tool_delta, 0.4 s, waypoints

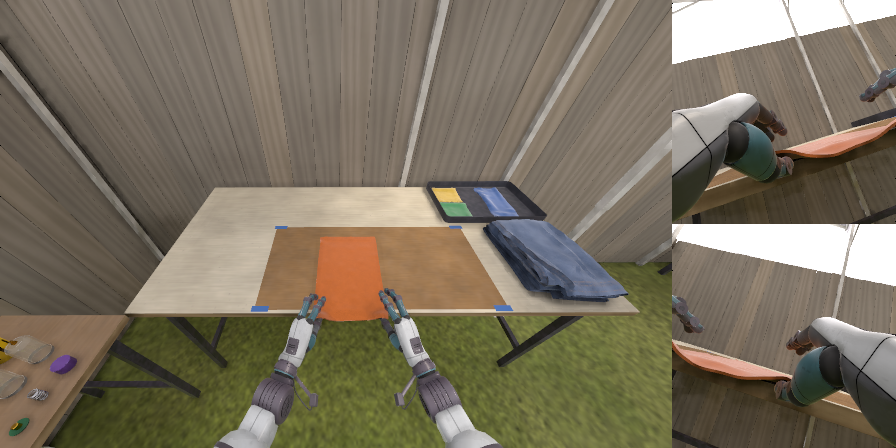R 161 740 356, -40 51 76, 1 -83 56, 70, tips 22 51 152, 31 139 150, 6 143 152. L -57 739 354, 39 51 77, 1 83 -56, 46, tips 22 -51 152, 33 -115 157, 3 -118 157. Base. Head 0 42. Camera 1551, 0 67 74, 100 0 0

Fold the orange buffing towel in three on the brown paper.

Rt500500500i500502499m500500500 L500500500500500500482t500501500i499522502m501520500 B500500500 E500500
